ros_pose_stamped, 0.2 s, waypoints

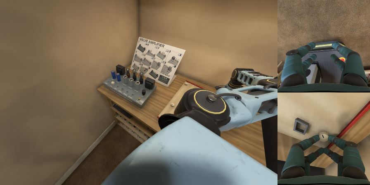R -80 -771 853, -18 -11 -98, 54 -84 0, 19, tips 18 -17 130, 19 18 130, -19 5 126, -19 -5 126. L 50 316 418, -10 0 -100, 98 -17 -10, 40, tips 19 28 131, 19 -28 131, -19 -28 131, -19 27 131. Base. Head -47 50. Camera 102 -58 1399, 44 -47 -77, -73 -68 0
right_pose: {position: {x: -0.0804, y: -0.7705, z: 0.8534}, orientation: {x: 0.954, y: 0.280, z: -0.103, w: 0.030}}
right_gripper: {position: 0.0185}
right_thumb: {thumb_x: 0.0185, thumb_y: -0.0169, thumb_z: 0.1298}
right_index: {index_x: 0.0186, index_y: 0.0178, index_z: 0.1303}
right_middle: {middle_x: -0.0186, middle_y: 0.0052, middle_z: 0.1262}
right_ring: {ring_x: -0.0186, ring_y: -0.0053, ring_z: 0.1262}
left_pose: {position: {x: 0.0501, y: 0.3156, z: 0.4182}, orientation: {x: -0.765, y: -0.642, z: 0.038, w: 0.033}}
left_gripper: {position: 0.0402}
left_thumb: {thumb_x: 0.0186, thumb_y: 0.0281, thumb_z: 0.1313}
left_index: {index_x: 0.0186, index_y: -0.0283, index_z: 0.1313}
left_middle: {middle_x: -0.0186, middle_y: -0.0276, middle_z: 0.1314}
left_ring: {ring_x: -0.0186, ring_y: 0.0275, ring_z: 0.1314}
base: {forward: 0.0000, left: 0.0000, turn_left: 0.000}
head: {pan: -0.822, tilt: 0.874}

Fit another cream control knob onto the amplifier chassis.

right_pose: {position: {x: -0.0787, y: -0.7695, z: 0.8645}, orientation: {x: 0.953, y: 0.284, z: -0.102, w: 0.030}}
right_gripper: {position: 0.0038}
right_thumb: {thumb_x: 0.0185, thumb_y: 0.0031, thumb_z: 0.1211}
right_index: {index_x: 0.0186, index_y: -0.0126, index_z: 0.1150}
right_middle: {middle_x: -0.0186, middle_y: -0.0114, middle_z: 0.1157}
right_ring: {ring_x: -0.0186, ring_y: 0.0118, ring_z: 0.1157}
left_gripper: {position: 0.0401}
left_thumb: {thumb_x: 0.0186, thumb_y: 0.0282, thumb_z: 0.1313}
left_index: {index_x: 0.0186, index_y: -0.0279, index_z: 0.1316}
left_middle: {middle_x: -0.0186, middle_y: -0.0281, middle_z: 0.1316}
left_ring: {ring_x: -0.0186, ring_y: 0.0280, ring_z: 0.1317}
base: {forward: -0.0001, left: -0.0002, turn_left: 0.001}
